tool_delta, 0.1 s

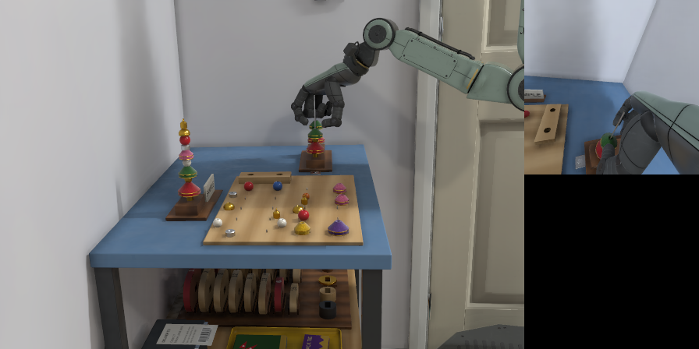R 113 295 1357, -21 95 -23, -75 0 66, 25, tips 22 26 128, 22 86 130, 8 53 89, -13 48 79. Base. Camera 1155, -1 29 96, 100 4 0

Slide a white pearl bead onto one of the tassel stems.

R512500463500500500501t500500500i500499500m500500500r500500500 B500500500
